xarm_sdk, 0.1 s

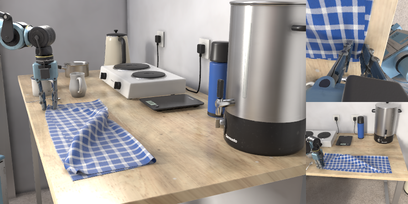R 689 125 903, 2 2 -100, -84 -55 -2, 26. Camera 1556 -955 1273, -36 89 -26, 93 38 0
arm.set_servo_cartesian([688.6, 125.2, 902.6, -178.6, 0.1, -56.9])
arm.set_gripper_position(185)

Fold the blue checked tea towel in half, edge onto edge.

arm.set_servo_cartesian([690.8, 126.8, 903.0, -182.0, 0.5, -56.9])
arm.set_gripper_position(114)
